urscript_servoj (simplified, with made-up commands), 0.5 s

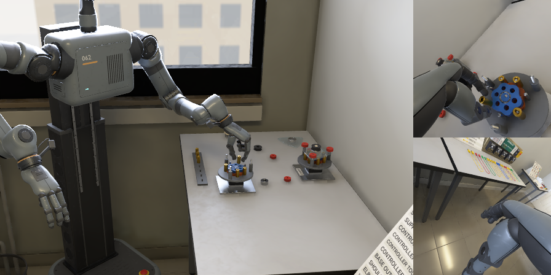R joints -10 116 -38 124 6 -15 102, 442 -405 158, 0 0 -100, 100 0 0, 96, tips 17 -13 122, 29 106 123, 6 107 125, -18 107 121. L joints -5 32 -15 116 -2 -78 57, 504 333 104, 2 0 -100, -84 -54 -1, 8, tips 16 -29 123, 25 -64 125, 6 -44 74, -13 -40 67. Torso joints 740. Base. Camera 1541 -894 883, -64 65 -40, 71 71 1
right: servoj([-0.1737, 2.0299, -0.6646, 2.1659, 0.1097, -0.2539, 1.7840])
right: rq_move(0)
right: set_thumb([0.017, -0.013, 0.122])
right: set_index([0.029, 0.106, 0.123])
right: set_middle([0.006, 0.107, 0.125])
right: set_ring([-0.018, 0.107, 0.121])
left: servoj([-0.0917, 0.5513, -0.2617, 2.0257, -0.0293, -1.3689, 0.9997])
left: rq_move(233)
left: set_thumb([0.016, -0.029, 0.123])
left: set_index([0.025, -0.064, 0.125])
left: set_middle([0.006, -0.044, 0.074])
left: set_ring([-0.013, -0.040, 0.067])
set_torso([0.740])
set_base([0.000, 0.000, 0.0000])

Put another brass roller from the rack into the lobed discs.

right: servoj([-0.1741, 2.0296, -0.6640, 2.1660, 0.1106, -0.2541, 1.7830])
right: set_index([0.029, 0.106, 0.124])
left: servoj([-0.0754, 0.5568, -0.2568, 2.0297, -0.0125, -1.4036, 0.9855])
left: set_index([0.025, -0.063, 0.125])
left: set_ring([-0.013, -0.040, 0.066])
set_base([0.000, 0.000, 0.0002])
